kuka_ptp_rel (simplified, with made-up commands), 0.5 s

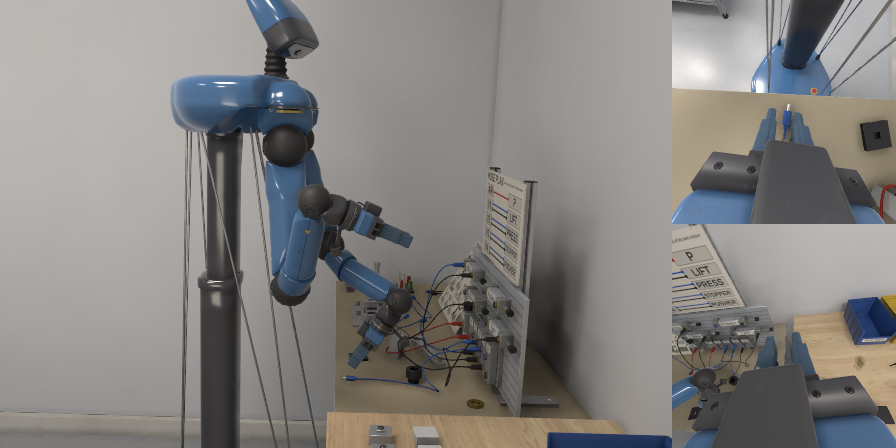R joints 72 9 138 70 -104 -33, 380 -466 497, 92 13 -38, 14 -99 0, 24. L joints -46 22 55 21 -103 -141, 286 -108 64, -54 6 -84, 12 99 0, 24. Torso joints 820. Base. Camera 235 -1963 785, -1 99 -17, 100 1 3

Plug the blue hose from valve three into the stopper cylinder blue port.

R: PTP_REL {A1 -2.69, A2 -0.65, A3 2.27, A4 -2.28, A5 0.43, A6 1.39}
L: PTP_REL {A1 1.55, A2 -0.53, A3 0.51, A4 0.03, A5 -0.41, A6 -1.69}
SET_base({forward 6.4, left 11.4, turn_left 0.00})
